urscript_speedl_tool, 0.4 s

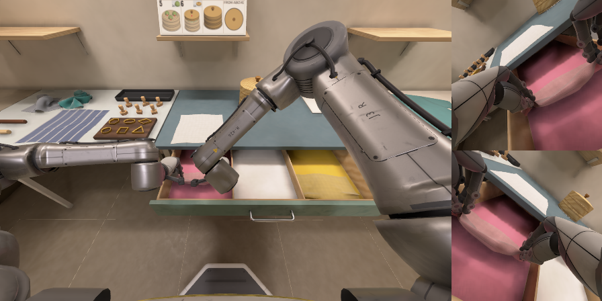R -32 546 372, -1 99 12, -4 -12 99, 0, tips 17 42 136, 24 56 136, 8 57 136, -11 52 132. L -204 546 371, 0 99 10, 0 10 -99, 0, tips 18 -46 135, 28 -55 136, 6 -57 136, -11 -51 132. Base. Head 0 46. Camera 1305, 0 72 69, 100 0 0

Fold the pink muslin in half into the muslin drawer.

speedl(in_tool([-0.003, 0.061, -0.055, -0.06, -0.01, 0.02]), a=5) # right
rq_move(255) # right
set_thumb([0.000, 0.000, 0.000]) # right
set_index([0.000, 0.000, 0.000]) # right
set_middle([0.000, 0.000, 0.000]) # right
set_ring([0.000, 0.000, 0.000]) # right
speedl(in_tool([0.005, -0.067, -0.059, 0.07, 0.00, 0.00]), a=5) # left
rq_move(255) # left
set_thumb([0.000, 0.000, 0.000]) # left
set_index([0.000, 0.000, 0.000]) # left
set_middle([0.000, 0.000, 0.000]) # left
set_ring([0.000, 0.000, 0.000]) # left
set_base([0.000, 0.000, 0.000])
set_head([0.00, 0.00])
